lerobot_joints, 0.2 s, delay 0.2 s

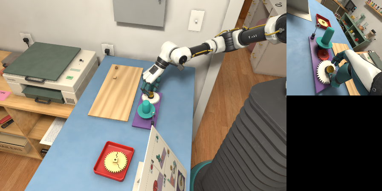R joints -7 52 106 56 -54 -7, 430 -414 69, 4 1 -100, 95 32 4, 32, tips 14 23 124, 24 71 126, 6 70 125, -10 41 60, -22 40 55. Torso joints 441. Base. Camera 700 273 783, -22 -67 -71, -95 30 2
{"j1.pos": -7.2, "j2.pos": 52.3, "j3.pos": 106.5, "j4.pos": 55.5, "j5.pos": -54.1, "j6.pos": -6.8, "grip.pos": 34, "thumb_x.pos": 14.4, "thumb_y.pos": 23.3, "thumb_z.pos": 124.4, "index_x.pos": 24.2, "index_y.pos": 70.9, "index_z.pos": 125.6, "middle_x.pos": 5.7, "middle_y.pos": 70.2, "middle_z.pos": 124.9, "ring_x.pos": -10.3, "ring_y.pos": 40.9, "ring_z.pos": 60.3, "little_x.pos": -21.6, "little_y.pos": 39.7, "little_z.pos": 54.6, "t1.pos": 441.4, "forward.pos": 0.0, "left.pos": 0.0, "turn_left.pos": 0.0}

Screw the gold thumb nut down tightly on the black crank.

{"j1.pos": 9.9, "j2.pos": 49.2, "j3.pos": 88.4, "j4.pos": 82.0, "j5.pos": -77.6, "j6.pos": -59.0, "grip.pos": 34, "thumb_x.pos": 14.3, "thumb_y.pos": 23.2, "thumb_z.pos": 124.6, "index_x.pos": 24.1, "index_y.pos": 70.7, "index_z.pos": 125.7, "middle_x.pos": 6.7, "middle_y.pos": 70.3, "middle_z.pos": 124.9, "ring_x.pos": -10.2, "ring_y.pos": 40.2, "ring_z.pos": 64.5, "little_x.pos": -21.1, "little_y.pos": 39.6, "little_z.pos": 57.7, "t1.pos": 441.3, "forward.pos": -0.1, "left.pos": 0.0, "turn_left.pos": 0.0}
